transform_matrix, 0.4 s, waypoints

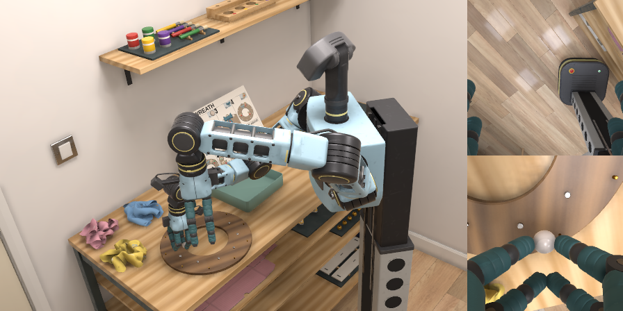R 565 -73 94, 11 5 -99, -37 93 0, 15, tips 18 -16 131, 19 15 131, -19 8 131, -19 -6 131. L 452 358 524, 0 0 -100, 0 -100 0, 112, tips 19 66 131, 19 -66 131, -19 -66 131, -19 66 131. Base. Camera 396 1271 1242, -3 -85 -53, -99 10 -10
right matrix: -0.921 -0.372 0.114 0.565 -0.369 0.928 0.049 -0.073 -0.124 0.003 -0.992 0.094; gripper: 0.015; thumb: 0.018 -0.016 0.131; index: 0.019 0.015 0.131; middle: -0.019 0.008 0.131; ring: -0.019 -0.006 0.131
left matrix: 1.000 0.000 -0.001 0.452 0.000 -1.000 0.000 0.358 -0.001 0.000 -1.000 0.524; gripper: 0.112; thumb: 0.019 0.066 0.131; index: 0.019 -0.066 0.131; middle: -0.019 -0.066 0.131; ring: -0.019 0.066 0.131
base: 0.000 0.000 0.000

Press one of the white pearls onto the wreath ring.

right matrix: -0.888 -0.443 0.126 0.586 -0.439 0.897 0.058 -0.041 -0.139 -0.004 -0.990 0.058; gripper: 0.001; thumb: 0.018 -0.013 0.130; index: 0.019 0.011 0.130; middle: -0.019 0.006 0.129; ring: -0.019 -0.003 0.130
left matrix: 1.000 0.000 -0.001 0.452 0.000 -1.000 -0.001 0.357 -0.001 0.001 -1.000 0.524
